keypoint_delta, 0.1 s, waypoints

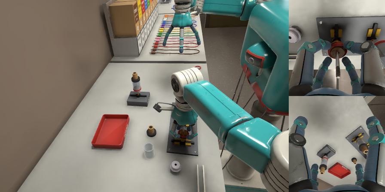R 129 308 726, 0 100 0, -16 0 -99, 126, tips 0 -73 123, 72 0 123, 0 72 123, -72 0 123. L 88 494 394, 0 100 0, -54 0 84, 36, tips 0 25 123, 24 0 123, 0 -24 122, -24 0 123. Base. Camera 564, -6 63 78, 99 10 0

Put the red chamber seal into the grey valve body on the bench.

R499499500 L500500500494500510506500490t500505500i506500501m500494501r494500501 B500500500
